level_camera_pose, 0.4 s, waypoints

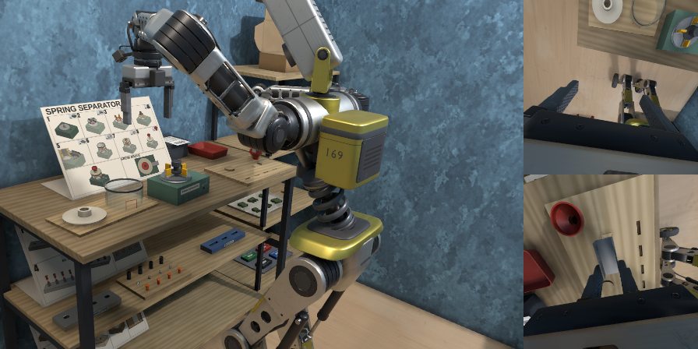R 9 470 1700, 0 100 0, 79 0 -61, 28. L -257 241 1062, 0 100 0, 62 0 79, 110. Base. Camera 573, 3 33 94, 100 -8 0
R502617675500600500579500439028 L436560515500600500562500579110 B500500500

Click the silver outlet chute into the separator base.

R479613645500600500582500442000
